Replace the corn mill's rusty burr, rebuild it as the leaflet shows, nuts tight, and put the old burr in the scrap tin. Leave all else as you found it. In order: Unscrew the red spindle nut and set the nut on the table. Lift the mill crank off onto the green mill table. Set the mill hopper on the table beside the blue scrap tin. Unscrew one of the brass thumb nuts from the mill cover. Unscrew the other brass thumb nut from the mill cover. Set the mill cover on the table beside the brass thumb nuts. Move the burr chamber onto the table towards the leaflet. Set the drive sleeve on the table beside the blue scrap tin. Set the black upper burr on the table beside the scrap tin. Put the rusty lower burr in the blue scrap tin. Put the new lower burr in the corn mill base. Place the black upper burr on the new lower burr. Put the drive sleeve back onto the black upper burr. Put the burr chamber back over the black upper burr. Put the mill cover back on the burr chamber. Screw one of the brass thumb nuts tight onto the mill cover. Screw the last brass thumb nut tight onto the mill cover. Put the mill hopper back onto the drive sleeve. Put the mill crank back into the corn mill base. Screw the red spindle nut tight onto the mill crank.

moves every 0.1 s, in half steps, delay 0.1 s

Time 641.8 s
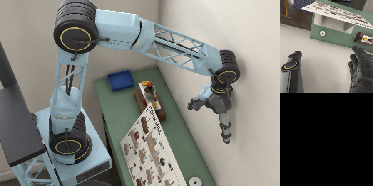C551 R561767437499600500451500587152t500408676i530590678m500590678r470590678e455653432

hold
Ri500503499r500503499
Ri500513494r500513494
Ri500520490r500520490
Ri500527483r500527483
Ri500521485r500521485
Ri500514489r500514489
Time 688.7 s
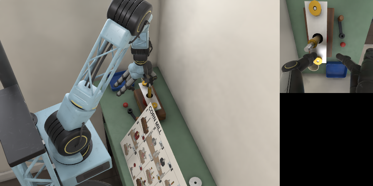C551 R496840543500600500404500472065t500454676i530623659m500542678r470622659e489676478

R447500538t500498500
R438500517t500503500
R443498491t500508499
R467498464t500511499
R496500448t500511499
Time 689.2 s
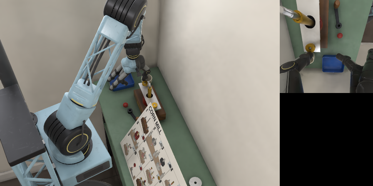C551 R485840549501600500404501471073t500445677i530625657m500542678r470623658e484676482

R533502445t500508499
R553500457
R562502483
R556502511t500492502
R535500537t500489502
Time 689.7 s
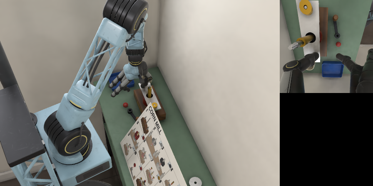C551 R493840539500600500404500471054t500465674i530625657m500542678r470623658e488675475

R504500552t500488502
R469500554t500492501e486510537
R446500540t500497500e471502536
R437500516t500502500
R443500491t500508500
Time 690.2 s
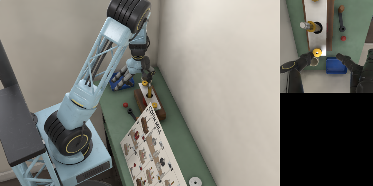C551 R490839549500600500404500472074t500445676i530625657m500542678r470623658e485676482

R465502463t500511500
R496502448t500511499
R531500444t500507499
R555500458
R563502484
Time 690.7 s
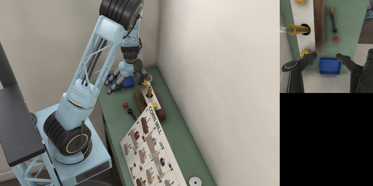C551 R487839540501600500405501470056t500462675i530625657m500542678r470623658e484673477

R556502511t500492501
R532500538t500489502
R508500547t500489502
R496500536t500492501
hold
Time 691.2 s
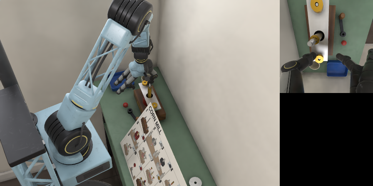C551 R496839545500600500404500472066t500453676i530625657m500542678r470623658e489676478

hold
Rt500501500
R494500505t500502500
R473498517t500503500
R451498524t500504500
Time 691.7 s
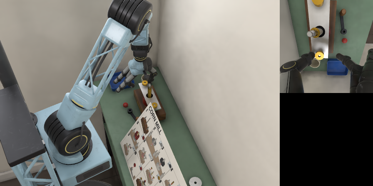C551 R495840546500600500404500471068t500451676i530625657m500542678r470623658e488677479

R439498513t500507499
R441500489t500511499
R467500461t500512499
R496498450t500509499
R531498453t500502500
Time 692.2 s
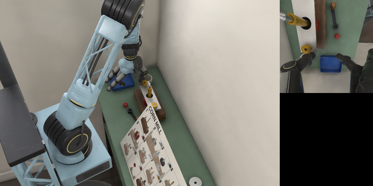C551 R483839545501600500404501471062t500457676i530625657m500542678r470623658e482674480

R551500463t500498500
R562502483t500494501
R557500509t500490502
R535500537t500488502
R502502551t500489501
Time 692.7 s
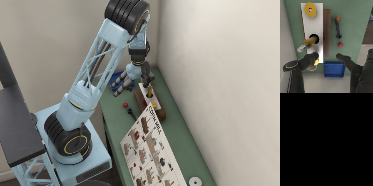C551 R495839540500600500404500472060t500459676i530625657m500542678r470623658e488675476

R471500550r500502498
R446500540
R438500517
R443500491t500508500
R467500464t500511500
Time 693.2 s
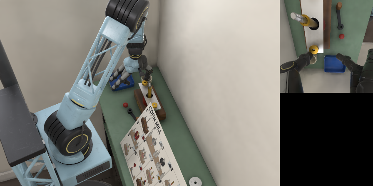C551 R486839550501600500404501471074t500444676i530625657m500542678r470623659e484676482

R496500448t500511500
R533500445t500507500
R555500458t500502500
R563502484
R556502511t500493501
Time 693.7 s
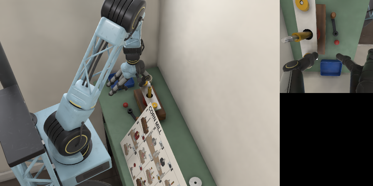C551 R490839539500600500404500471055t500464675i530625657m500542678r470623659e486673475

R533500536t500491501e517516515
R510500547t500502501m500498500r500502498e506516526
R506500536t500501500m500494500
R513502519t500501500m500491500
R520502507t500502499m500499499
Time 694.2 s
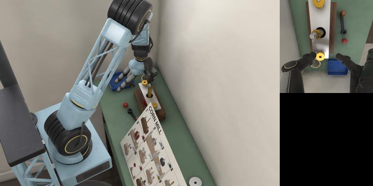C551 R497839546500600500404500472059t500456676i530625657m500539678r470622659e489677478

R521502505t500507499i500498502m500494499r500501499
R516502505t500512498i500494505m500488497r500498502
R509500504t500501500i500500499m500499500r500503497
R503500502t500501501i500502498m500500501
R502500501t500502501m500499502
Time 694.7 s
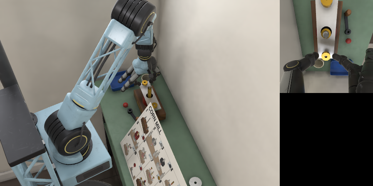C551 R500839547500600500404500471042t500464675i530621660m500529677r470621661e491678478

Rt500504500
Rt500505500m500495500
Rt500505500m500494500
Rt500505500m500494500
Rt500505500m500494500
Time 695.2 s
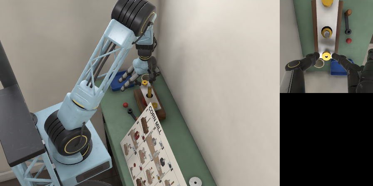C551 R501839547500600500404500471034t500468676i530625657m500526678r470621660e491678478

Rt500505500m500494500
Rt500505500m500499499
Rt500505500m500500499
Rt500503499i500499501m500492498r500503497
Rt500507497i500494505m500483494r500500499
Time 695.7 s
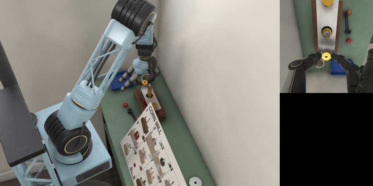C551 R501839547500600500404500471027t500474676i530625657m500524678r470621660e491678478

Rt500512496i500493506m500475491r500496503
Rt500513495i500492506m500476490r500494505
Ri500492506r500494504
Ri500492506m500477491r500496503
Rt500511497i500492505m500480493r500496502
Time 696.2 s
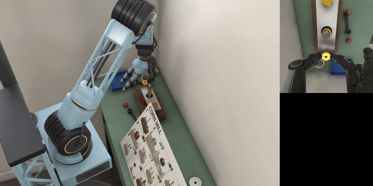C551 R500840547500600500404500471023t500474675i530613666m500521678r470611668e491678478

Rt500509497i500492505m500482494r500495503
Rt500508498i500492505m500484495
R500494500t500505498i500492505m500488496r500493504
R500476500i500492505
R497458498i500493503m500487495r500495503
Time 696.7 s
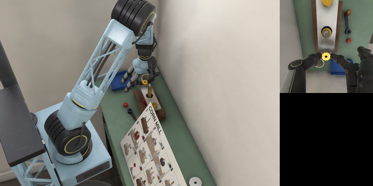C551 R500838547500600500404500471025t500474675i530601674m500521678r470603673e491677477

R481456492500498500500i500496502m500488496r500496502
R460472483500494500500i500497501
R434502475500488500500t500507498i500498501
R413526467500482500500t500509498m500486496r500498500
R405542464500478500500t500510497m500484494
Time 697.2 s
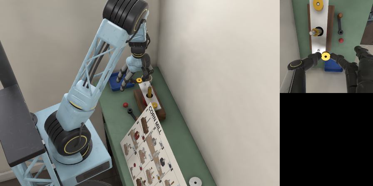C551 R491833543500600500406500466025t500473675i530596676m500521678r470598675e485672473

R404550462499474502500t500509497i500499500m500486495r500497501
R407556462499474502500t500510497m500484494
R410560464500474500500t500511496m500482493r500498501
R416562466500474500500t500513496m500480492
R422566468499476502500t500514495m500478491e481530568
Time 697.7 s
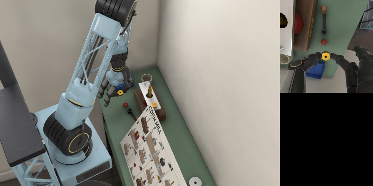C551 R467847534501600500416501445024t500473675i530594676m500521678r470595676e477673483

R438570473499482502500e491540570
R454570482500488500500e487544572
R473556490500492500500e480536562
R488540496e477524545
R501520498e484512523
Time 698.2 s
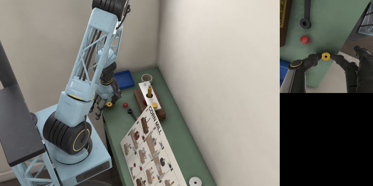C551 R455864529500600499424500435023t500474675i530594676m500521678r470595676e472683501

Re493504507
Rt500511497m500481493
Rt500513496m500479492
R500500500m500477491
hold
Rm500478491
hold
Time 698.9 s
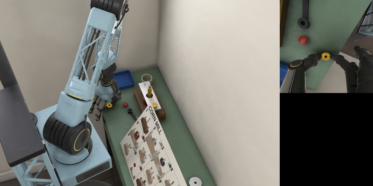C551 R455865529500600500424500435023t500474675i530594676m500520678r470595676e470684504

R500500500
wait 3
Rm500479492
Rt500506498m500490496
Rt500499500m500499500
Rm500501500
hold
Rt500500499m500501500
Rt500499500m500501500
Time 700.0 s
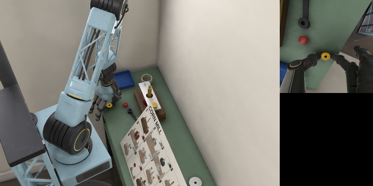C551 R455865529500600500424500435027t500472675i530594676m500522678r470595676e470684504

Rt500496500m500505500
Rt500496500
Rt500496500m500505500
Ri500508496r500508496
R501486498500502500500t500503501i500530481m500501501r500530481
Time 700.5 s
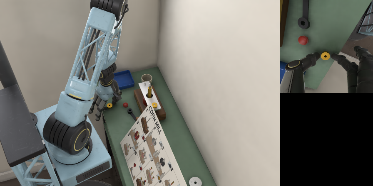C551 R455865529500600500424500435036t500467675i530596675m500526678r470596675e470684504

R504464498500506500500m500500501
R517436497500514500500t500504500m500499500e522458429
R531418495500522500500t500503499m500494498e509442410
R547414490502530501500t500501500i500502498m500499500e497438402
R563420484502536501500t500504499i500499500m500495499r500500499e488444407
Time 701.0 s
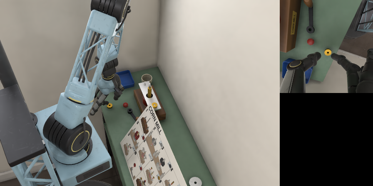C551 R460849528500600500415501447029t500471675i530624657m500524677r470624658e472673486

R576430481499538502500t500501501i500501499m500502501r500501499e491456417
R583442481499538502500r500502498
R585454478500540500500r500505496
R589462476500540500500
R588468475498538499500r500502498
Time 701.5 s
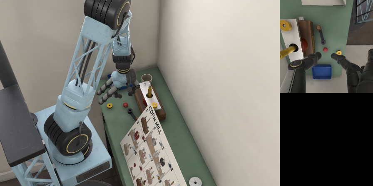C551 R481835523500600501402500480030t500472676i530625656m500525678r470625657e472664467

R592472472498538499500
R597480469500538500500
R603488466500538500500
R597504464498534499500
R581524470498530499500
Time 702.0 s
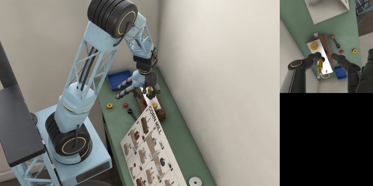C551 R503830516500600500401500510030t500472676i530625656m500525678r470625657e476663459

R555538478498520499500
R530540490500512500500
R507530497
hold
R498502499500500497500
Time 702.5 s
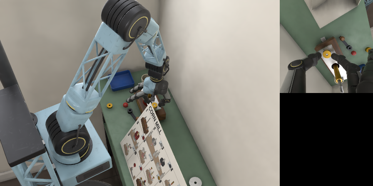C551 R513838512499600500403499523030t500472676i530625656m500525678r470625657e486668461

hold
hold
hold
R497512500
R496520502
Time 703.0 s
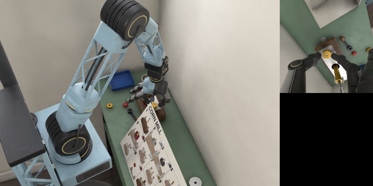C551 R513838512500600500403500523030t500472676i530625656m500526678r470625657e485668462

R497518500
hold
Rt500499500
hold
Rt500502500m500499500
R498504499t500505500m500495500
R498502499
Rt500502500m500501500
R498502499500496500500t500513495i500496503m500481493r500496503
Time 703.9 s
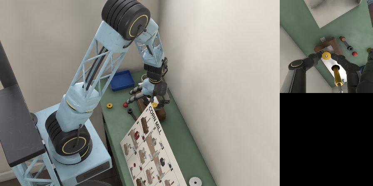C551 R512840512501600500403501523027t500474676i530625656m500524678r470625657e486669464

R498504499500478500500t500525489i500493506m500463482r500493506
R498502499500458500500t500535482i500493506m500450470r500493506
R500502500499448502500t500534483i500492506m500452471r500492506
R498500499499446502500t500534483i500492506m500451471r500492506
R498500499500446500500i500492505r500492506
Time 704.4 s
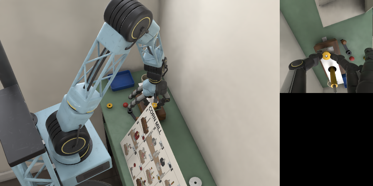C551 R512841512500600499400500494022t500476675i530616664m500522677r470615664e489670461

R498500499500446500500i500492505r500492505
R500500497500446500500i500492505r500492505
R500500497500450500500i500492505r500492505
R500500497500468500500i500492505r500492505
Ri500491504
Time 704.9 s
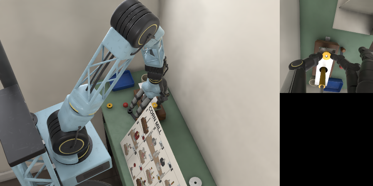C551 R512841512500600500411500454022t500476675i530605671m500522677r470605672e493671457

Ri500492504
hold
R498500499500504500500t500526489i500499501m500462481
R498500499500516500500t500509497i500501499m500486495
R497500500502532501500t500499500i500502499m500500501r500501500e482494514
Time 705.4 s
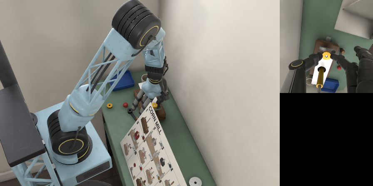C551 R512841512500600500413500450023t500476675i530595676m500522677r470599675e493672457

R496500499502540501500i500502499m500501500
R494500501500540500500
R492500501500540500500t500501500m500501500r500499500
R489500502500542500500t500499499m500503500
R487500501500542500500t500495499i500509495m500507500r500508495
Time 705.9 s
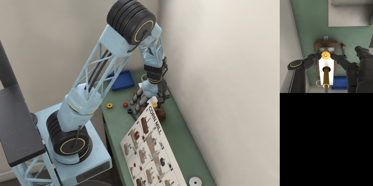C551 R511840513500600501402500482029t500471676i530597675m500523678r470599675e488670461

R489500502499542502500t500491499i500517490m500511500r500514492
R489500502499540502500t500489499i500516490m500512500r500515491
R488500503500540500500t500486499i500514490m500512500r500512491
R488498503500540500500t500487499i500511492m500509500r500507494
R486498509500538500500i500508494r500506495
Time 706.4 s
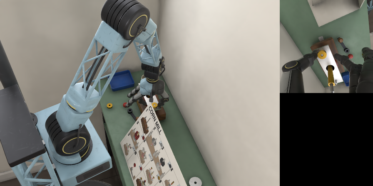C551 R508840513500600500401500515056t500457675i530615664m500537678r470614666e485669465

R482498529500524500500t500498500i500506496
R475500548500510500500t500504501
R462500549t500507501i500502498r500505496
R450500528t500511501r500505496
R451500492t500512500r500505496
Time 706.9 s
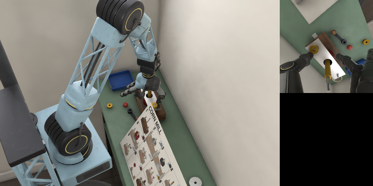C551 R504840521500600500406500533072t500447676i530624657m500542678r470617664e481669471

R465500463t500510500r500505495
R492500443t500507500r500504496
R516500437t500503500r500504496
R539500449t500498500r500503497
R551500470t500493501
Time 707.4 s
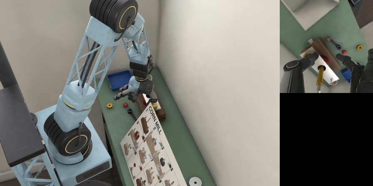C551 R497840513500600500406500533054t500465675i530625657m500542678r470620661e477666467

R550500506t500489502
R537502537t500487502r500503497
R511500563t500490501r500503497
R484502567t500497500r500503497
R460500552r500503497
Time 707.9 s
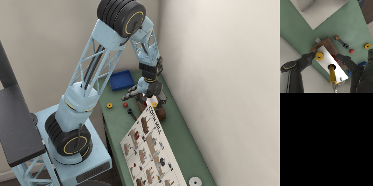C551 R506840515500600500406500534069t500450677i530625657m500542678r470618663e482668467

R448500527t500507499
R451500492t500510499
R467498464t500509499
R493500441t500506500r500506495
R517500436
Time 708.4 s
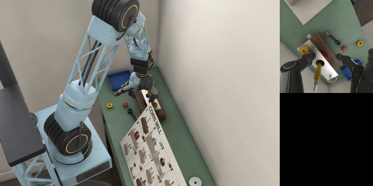C551 R497840520500600500405500533063t500456675i530625657m500542678r470615665e477668471

R539502447t500497501
R553500472t500492501r500505496
R552500506t500487502r500505496
R537500537t500486502r500505496
R510500561t500490501r500504496
